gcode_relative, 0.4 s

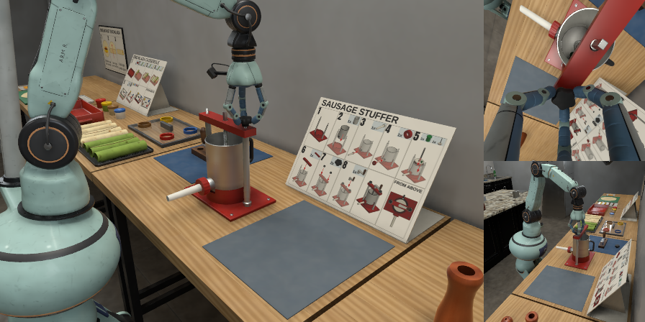R 411 -155 271, 0 0 -100, 100 -1 0, 32, tips 0 -24 146, 20 12 146, -21 12 146. Base. Camera -195 -913 566, 57 72 -40, 78 -62 -3

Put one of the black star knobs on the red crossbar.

G91 G1 X-0.2 Y-0.1 Z-0.1 A-0.2 B0.1 C-40.0 S17.5
